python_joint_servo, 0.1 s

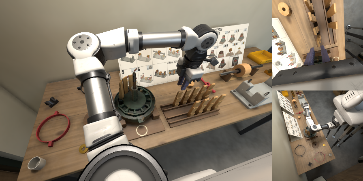R joints -12 108 82 111 70 91 -8, 545 -326 1021, 0 0 -100, -100 4 0, 22. Torso joints 629. Base. Camera 244 -21 1417, 63 -17 -76, -26 -96 0
arm.servo_j([-0.205, 1.892, 1.429, 1.935, 1.217, 1.581, -0.144])
arm.gripper.move(0.022)
torso.move(0.629)
base.move(0.000, 0.000, 0.000)

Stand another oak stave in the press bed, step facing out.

arm.servo_j([-0.174, 1.870, 1.440, 1.940, 1.232, 1.570, -0.219])
torso.move(0.630)
